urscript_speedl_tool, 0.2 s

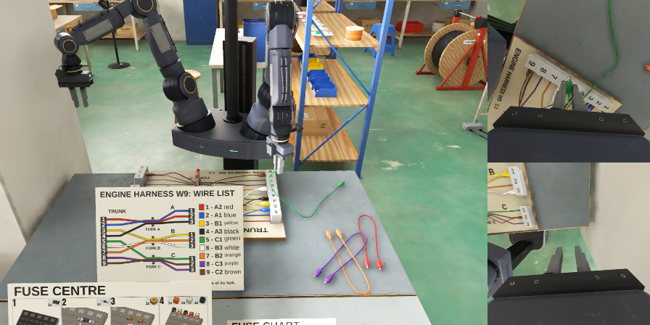R -620 547 1321, 0 100 0, -100 0 -1, 23. L 128 743 1163, 1 100 0, 49 0 -87, 12. Base. Camera 878, 0 52 85, 100 0 0

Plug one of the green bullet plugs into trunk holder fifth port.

speedl(in_tool([0.000, 0.000, 0.000, 0.00, 0.00, 0.00]), a=5) # right
rq_move(201) # right
speedl(in_tool([-0.206, -0.016, 0.025, -0.02, 0.01, 1.14]), a=5) # left
rq_move(254) # left
set_base([0.000, 0.000, 0.00])
